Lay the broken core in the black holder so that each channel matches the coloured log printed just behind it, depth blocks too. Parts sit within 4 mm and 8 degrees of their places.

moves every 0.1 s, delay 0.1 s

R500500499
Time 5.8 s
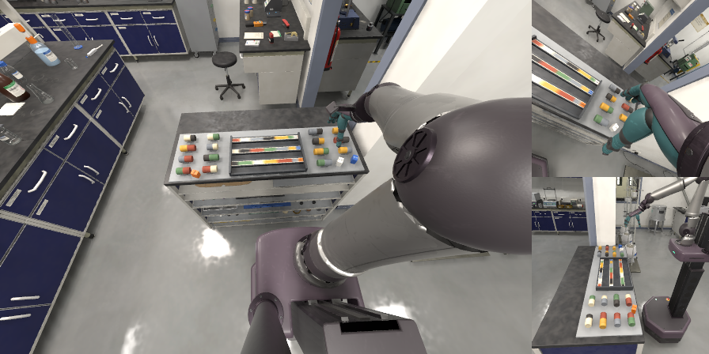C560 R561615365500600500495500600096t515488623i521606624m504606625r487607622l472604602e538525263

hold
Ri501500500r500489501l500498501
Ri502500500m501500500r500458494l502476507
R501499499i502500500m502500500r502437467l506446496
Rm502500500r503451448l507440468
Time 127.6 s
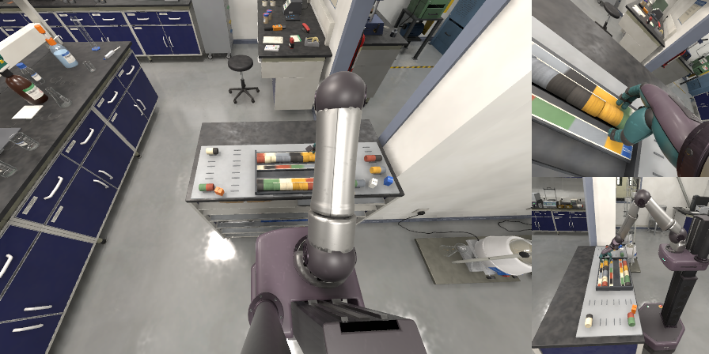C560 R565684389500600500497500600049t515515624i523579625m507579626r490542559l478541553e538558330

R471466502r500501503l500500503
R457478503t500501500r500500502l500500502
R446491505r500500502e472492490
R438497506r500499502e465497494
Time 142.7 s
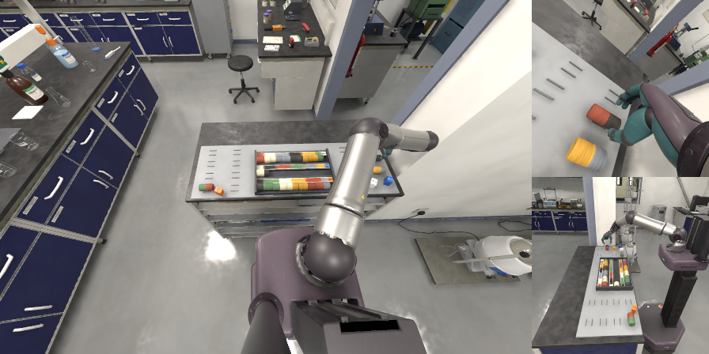C560 R645679392500600500496500600049t515515624i523579626m506579625r490540566l478539560e572594339

R492517500t500507499i500496499m500496499r500500499l500500499
R494522499t500499500i500499500m500499500r500500501l500500501
R497523499i500501500
R499517499m500501500r500500501
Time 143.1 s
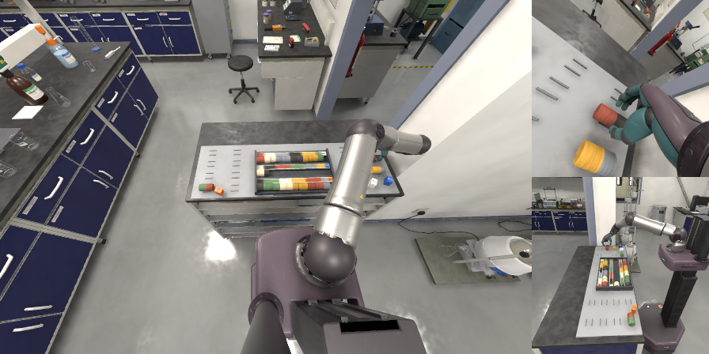C560 R643685392500600500496500600041t515519624i523575625m506575625r490540566l479539560e571596340

R500511499
Rl500500499
hold
hold
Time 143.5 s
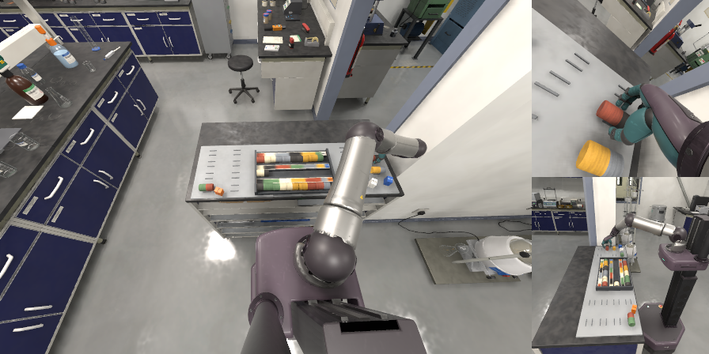C560 R643689392500600500497500600044t515517624i523576625m506576625r490540567l478539559e572599340

Rt500506500i500494500m500495500
R499499499t500512500i500488500m500489500
Rt500512500i500488500m500489500
Rt500503500i500500499m500500499r500500499
Rt501514496i499496498m500496498r500500497l501501498
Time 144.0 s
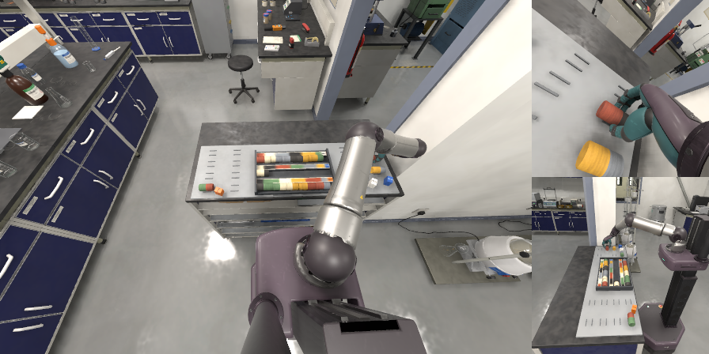C560 R643689392500600500497500600031t515523625i524569626m506569626r490540567l478539559e572599340

Rt502526491i498490497m499491496
R499498499t503529489i498486496m499487495r500500497l501500497
R499496499t503529490i498483496m499484495r500500497l500500498
R499489499501500499500i499482495m500484494r500500497l500500498
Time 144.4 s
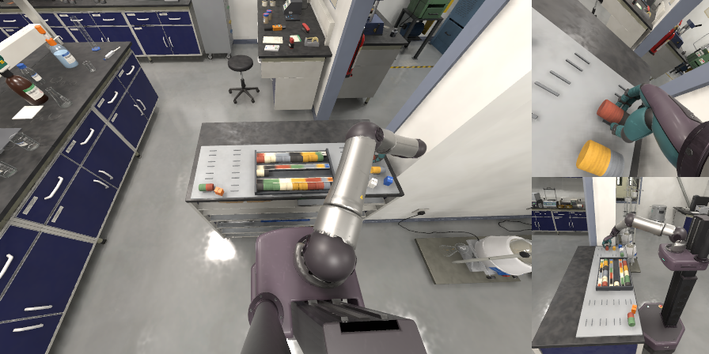C560 R643689392500600500497500600029t515526624i523571625m506571625r490540563l479539557e572599340

R498479499r500500497l500501498
R493464498501496499500i499484495r500500497l501501498
R485453496500490500500e487476500
R471458494500480500500r500501497l500501498e485476500
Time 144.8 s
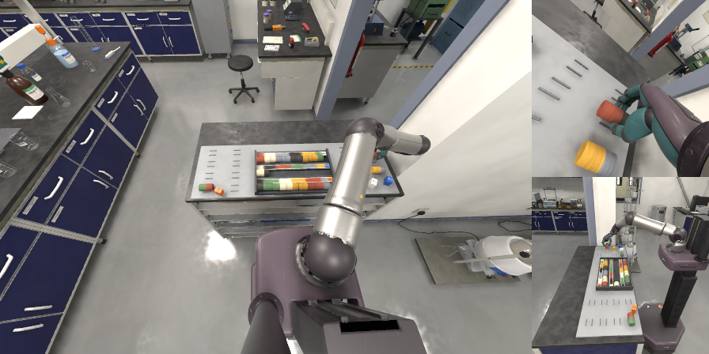C560 R641681392501600501494499600029t515525624i524569625m507570625r490540559l479540554e570595340

R456473491499470500500
R443488488499462500500
R435495487500456500500r500501499l500501498
R432498487500453501500
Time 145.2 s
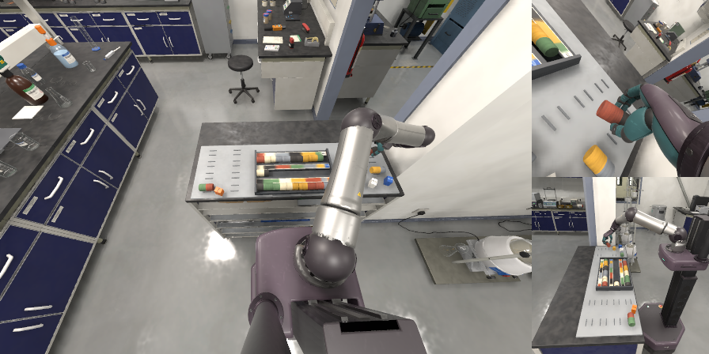C560 R626672389501600500459500591029t515525624i524569625m507570625r490541557l478541552e564587341

R431499486500452501500
R431499486499452501500r499501499
R430500486499452500500
R430500486499451500500
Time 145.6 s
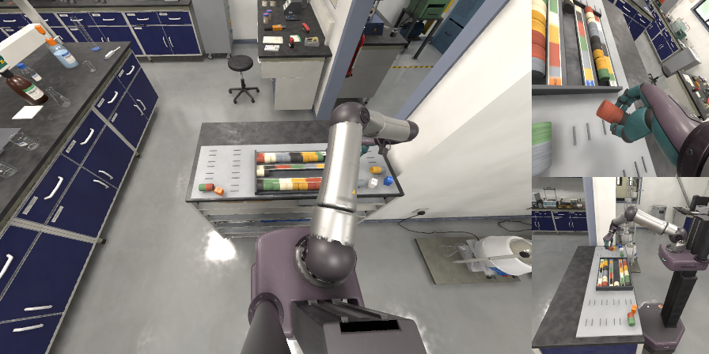C560 R603672384501600501416500554029t515525624i524569625m507570625r490542556l478542550e555584342

R430500486499451501500
R431499486499451501500
R431500487499452501500
R431500487499452500500
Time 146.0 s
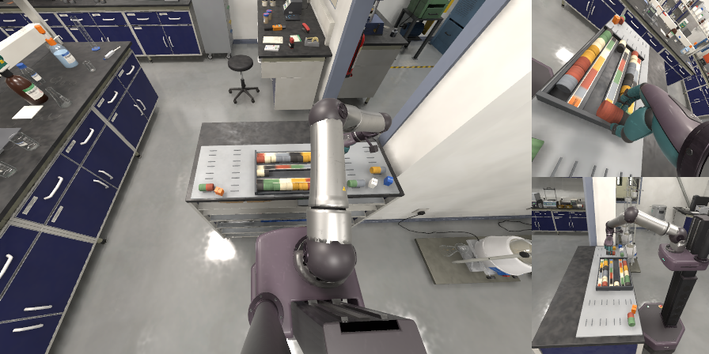C560 R579672379501600501400501498029t515525624i524569625m507570625r490542556l478542550e541582343

R431500486499452500500
R431500486499452500500
R431499486499452500500
R431499486499452500500
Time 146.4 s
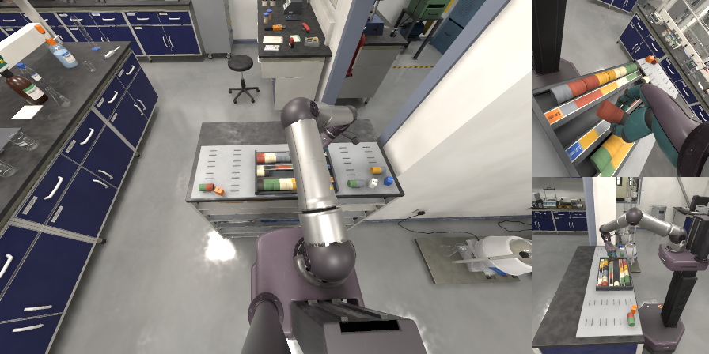C560 R555673375501600501417501444029t515525624i524569625m507570625r490542556l478542550e522580341

R432500486499452500500
R432500486499452500500
R434501487499453500500e444500470
R442504488499458500500
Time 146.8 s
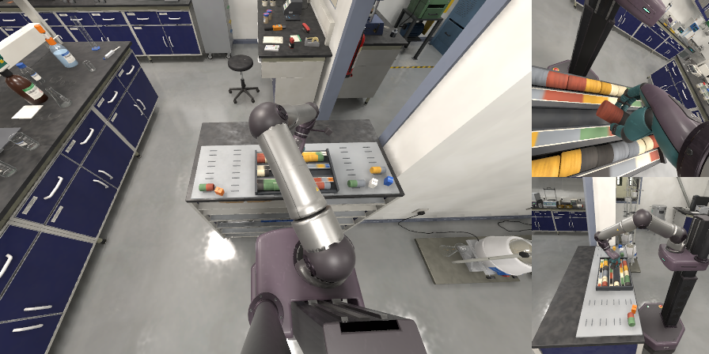C560 R531673370501600501462501407029t515525624i524569625m507570625r490542556l478542550e501578333

R452509490499466500500
R468510493500477500500
R482508495500487500500
R493504497500494500500
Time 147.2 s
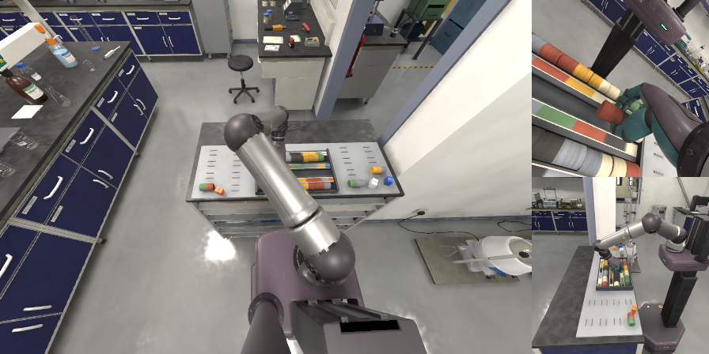C560 R515676367501600500500500400029t515525624i524569625m507570625r490542556l478542550e487579325

Rr500501500
R500500499
Rt504530490
hold
hold
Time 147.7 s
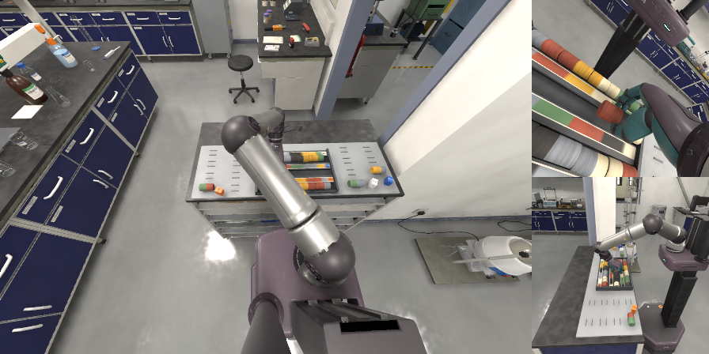C560 R514677367501600500504500400029t515525624i524569625m507570625r490543556l478542550e485579324

hold
R502499499
R503499499
hold
hold
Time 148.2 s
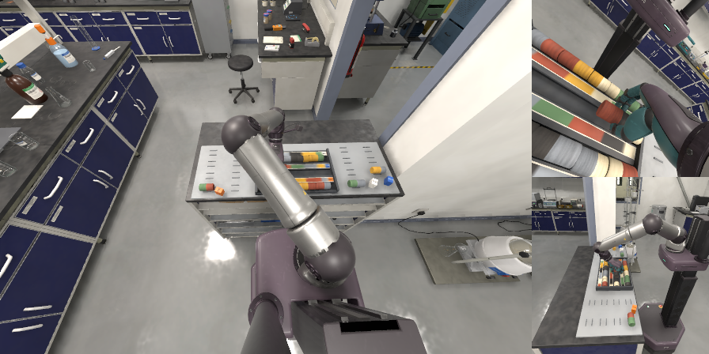C560 R514677367501600500504500400029t516525624i524569625m507569625r490543556l478542550e485579324

hold
hold
R501501499
R500505499500499501500
R500511499
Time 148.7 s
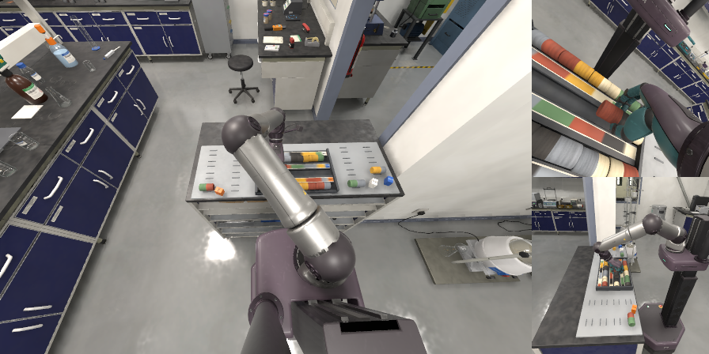C560 R514677367501600500504500400029t516525624i524569625m507569625r490543556l478542550e485580324

R500516499
R501518499
R500517499
R500512500
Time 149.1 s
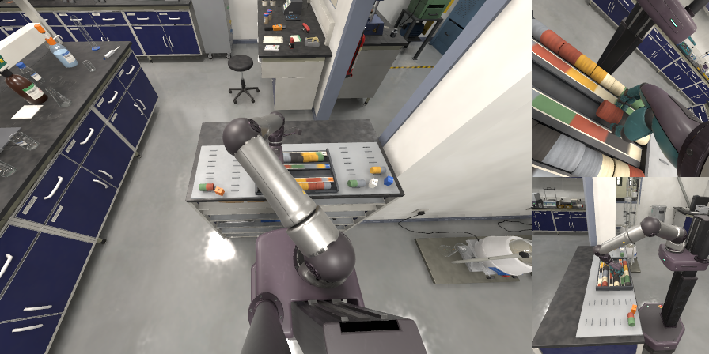C560 R514683367500600500505500400029t516525624i524569625m507569625r490543556l478542550e485583325

R499507499
R499504499
R499502499
hold
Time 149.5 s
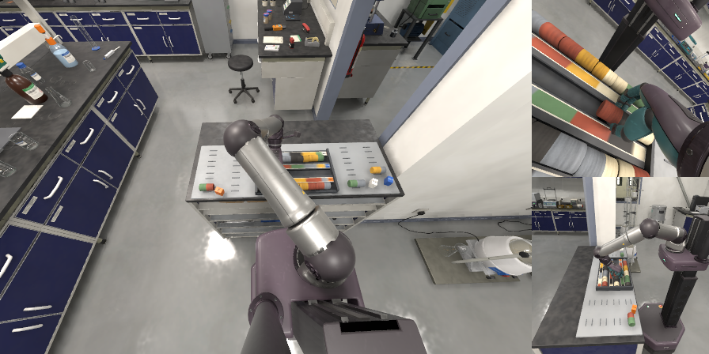C560 R513686367500600500504500400029t516525624i524569625m507569625r490543556l478542550e485585326

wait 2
R501499499t501516496i499492498m499493498
Rt499500500i500499500m500499500
Rt500498500i500502500m500502500
R501498499t500497500i500504500m500504500
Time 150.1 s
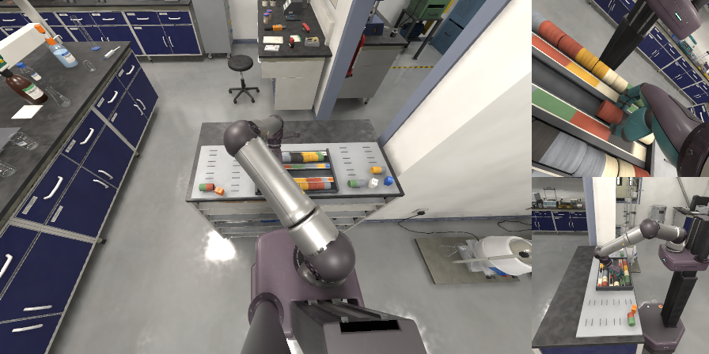C560 R513687367500600500504500400031t516524625i524570625m506570625r490543556l478542550e485585326

R500492499500501500500t500490500i500510500m500510500r500499502l500499501
R499484498500502500500m500508500r501497503l501497503
R495473497500507500500t500495500i500504500m500504500r500498506l500498504
R489466496500513500500i499500500r500499504l501499506
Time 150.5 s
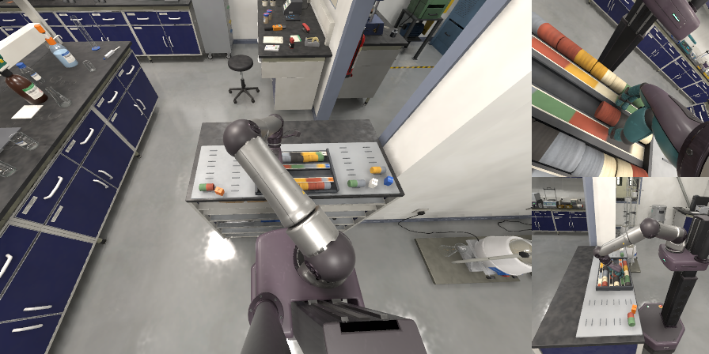C560 R513684367500600500504500400049t515515625i524579625m507579625r490541558l478541552e485584326

R479472494500524500500
R470483491500533500500r500500502l501499504
R463494489500541500500r500500502l500500502
R460497489500545501500r500500502l500500502
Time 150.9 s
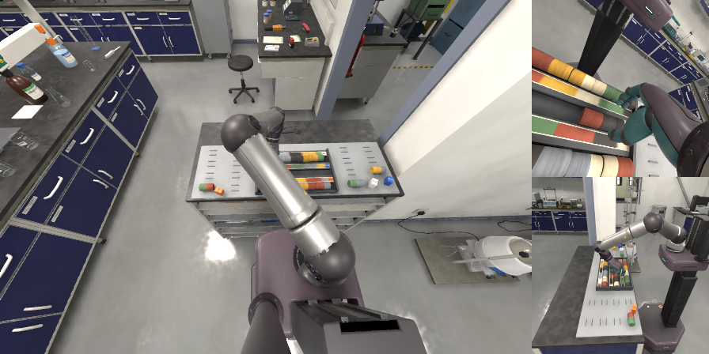C560 R506675365500600500479500402050t515514625i523579625m507579625r490540562l479539558e485577323

R459499489500547501500r500500502l500500501
R458499489500547501500r500500502
R457499489500547501500
R458499489500547501500
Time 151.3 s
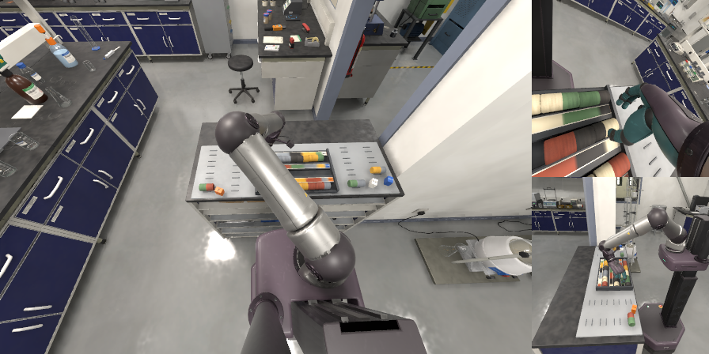C560 R492675362500600500430500428049t515514625i523579625m507579625r490540565l479539560e484572318

R458499489500547501500e486481468
R458499488500547500500
R458499488501547500500
R458499488501547500500
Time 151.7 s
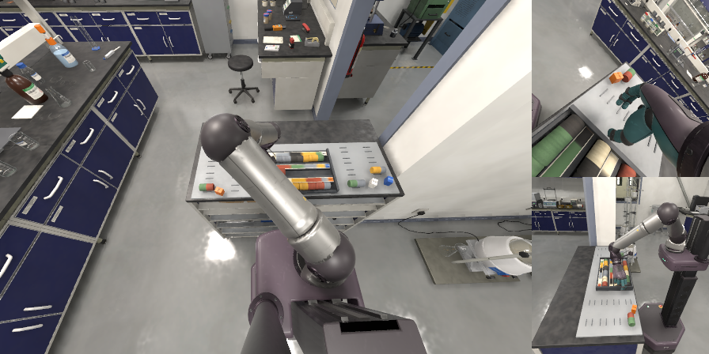C560 R476675358500600499403500477049t515514625i523579625m507579625r490540566l479539560e480565307

R459499488501547500500
R459499488501547500500e486486449
R459499488501547500500e486489447
R458499488501547500500e488492448
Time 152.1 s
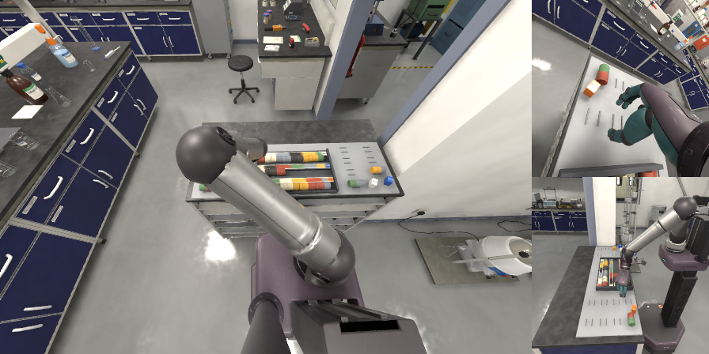C560 R461675355500600499406500534049t515514625i523579625m507579625r490540566l479539560e475558291

R458500488501547500500e492494453
R458500488501547500500e499492467
R458500489501547500500
R459500489501546500500
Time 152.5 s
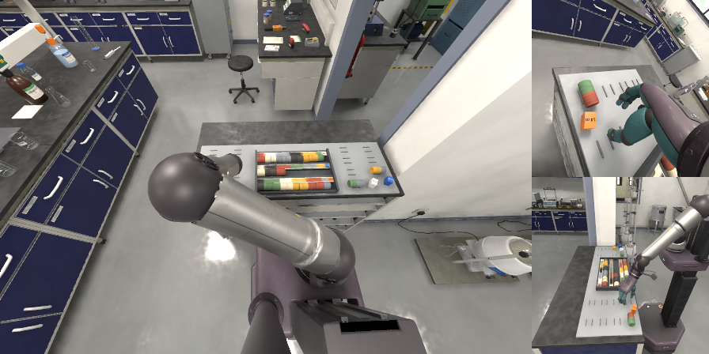C560 R446675351500600499439500580049t515514625i523579625m507579625r490540566l479539560e473555276

R463502490501540500500e502501512
R470506491500533499500e494510511
R481508493500522499500e490513507
R489507495500513499500
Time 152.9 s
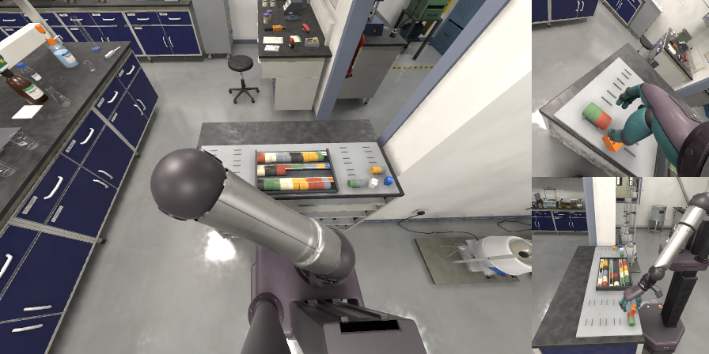C560 R433676348499600500485500599049t515514625i523579625m507579625r490540566l479539560e474555278

R496504497
hold
hold
hold
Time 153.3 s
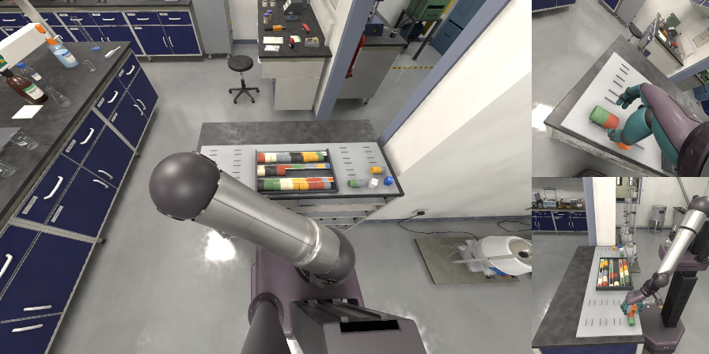C560 R430678346500600500497500600049t515514625i523579625m507579625r490540566l479539560e472557278

R499502500t500503500i500499500m500499500
R497505500t500511499i500495500m500495500r500500499l500500499
R495511500t500504499i500498500m500498500r500500501l501500500
R495517501t500511498i500494499m500494499r500500498l500500498
R496521500t499496500i500501500m500501500r500500501l500500501
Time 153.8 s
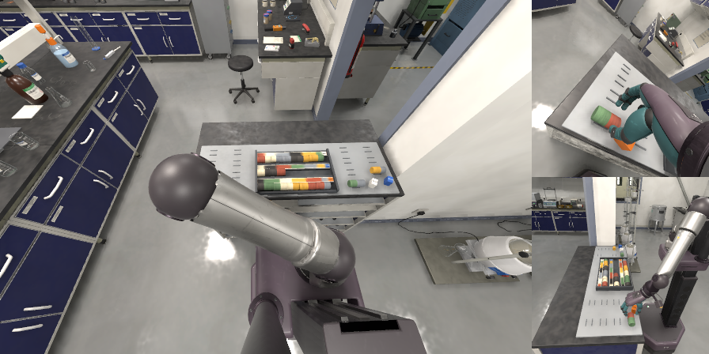C560 R429680347500600500497500600039t516521624i523575625m507576625r490540565l479539559e470559279

R499522500l500500501
R500517499
R501511499
hold
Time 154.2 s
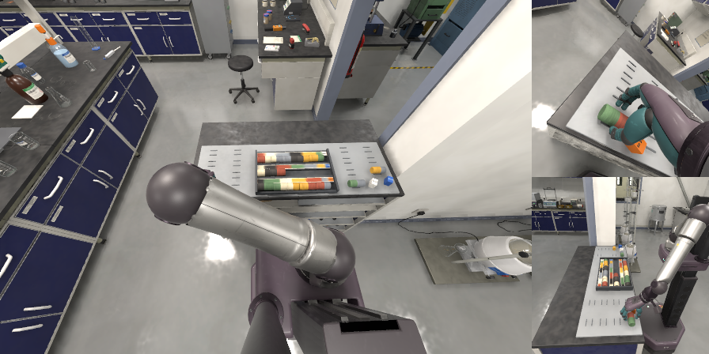C560 R428687347500600500497500600043t515518624i523576625m507576625r490540566l479539560e466565279

hold
hold
Rt501506500i500494500m500494500
Rt501512500i500488500m500488500
Rt500512500i500488500m500488500
